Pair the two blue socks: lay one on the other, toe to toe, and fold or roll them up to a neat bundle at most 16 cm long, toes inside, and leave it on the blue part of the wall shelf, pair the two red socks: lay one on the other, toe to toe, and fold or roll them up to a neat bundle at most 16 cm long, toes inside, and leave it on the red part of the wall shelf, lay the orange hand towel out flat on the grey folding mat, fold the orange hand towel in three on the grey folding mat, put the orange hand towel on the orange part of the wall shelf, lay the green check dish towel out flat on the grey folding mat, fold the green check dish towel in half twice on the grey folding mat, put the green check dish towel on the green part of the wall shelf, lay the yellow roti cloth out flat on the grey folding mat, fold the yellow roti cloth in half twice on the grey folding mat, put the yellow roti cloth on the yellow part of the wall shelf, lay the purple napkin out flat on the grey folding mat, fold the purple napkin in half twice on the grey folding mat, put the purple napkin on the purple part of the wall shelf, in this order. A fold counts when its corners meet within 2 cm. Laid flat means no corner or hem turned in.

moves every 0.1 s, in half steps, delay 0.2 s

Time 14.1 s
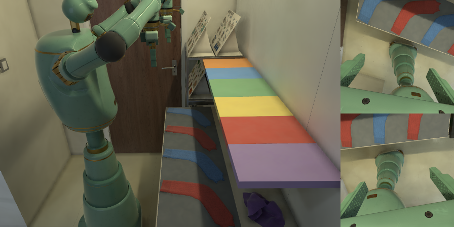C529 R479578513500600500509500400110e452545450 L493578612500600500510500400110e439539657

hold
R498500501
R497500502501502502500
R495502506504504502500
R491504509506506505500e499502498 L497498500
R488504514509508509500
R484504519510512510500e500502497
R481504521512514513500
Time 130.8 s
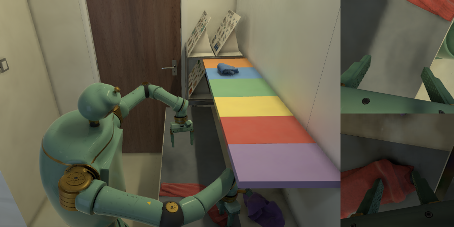C529 R551725432499600499535500406051e494663388 L510697525503597476401500484089e459644592

R498504504500500500490
R496504505500500500490
R496504508
R496506508499500498490
R496504508
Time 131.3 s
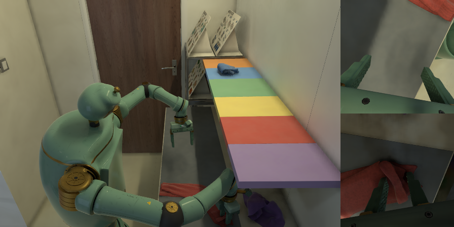C529 R550725433499600500535500406033e494663388 L510697525503597476401500484089e459644592

R495504506500500500493
R496506508
R496506508498500501492
R494504509
R495504506500500500495 L500500500
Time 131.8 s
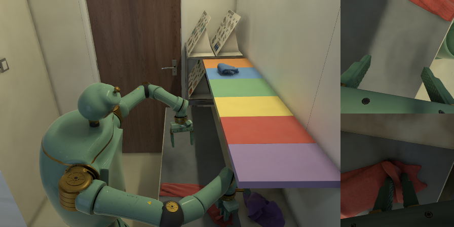C529 R549725435500600499535499406007e495663389 L510697525503597476401500484089e459644592

R495506506
R496506505
hold
hold
R498504501
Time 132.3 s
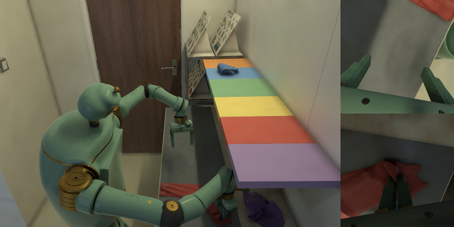C529 R549725436500600500535500406004e495663389 L510697525503597476401500484089e459644592

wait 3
R497492502500496500500
R497478502499494498500
R495470503499494498500
R492466506499492498500
R490464507499490498500
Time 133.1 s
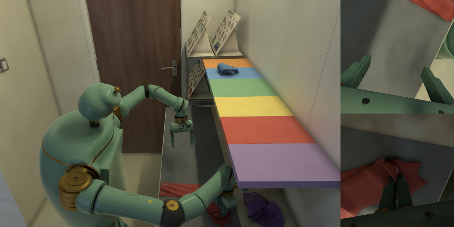C529 R548722437501600499538499408004e495661388 L510697525503597476401499484089e459644592

R487466509499490496500
R487470512499488496500
R486472515499488496500
R484476516499488496500
R485480513499490496500
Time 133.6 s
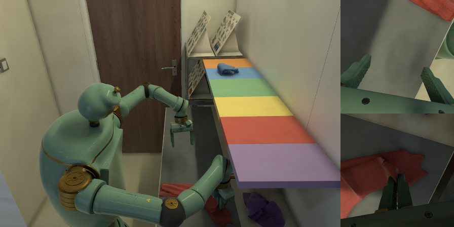C529 R545712441505600499548497412004e495657386 L510697525503597476401499484089e459644592

R491488509499494498500
hold
R498498501
hold
R499502498
